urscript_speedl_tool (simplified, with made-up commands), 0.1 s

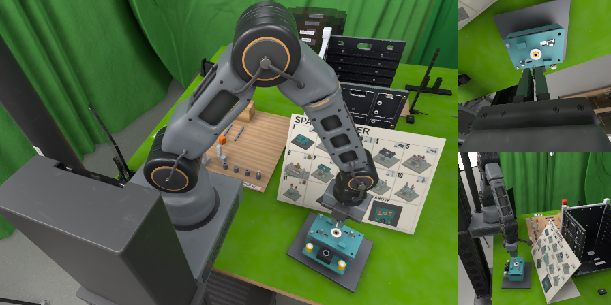R 232 669 407, 0 100 1, 82 0 -57, 8. Base. Camera 851, -5 71 70, 100 7 0

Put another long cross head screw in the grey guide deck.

speedl(in_tool([-0.065, 0.145, 0.086, 0.00, 0.00, 0.00]), a=5)
rq_move(255)
set_base([0.000, 0.000, 0.00])
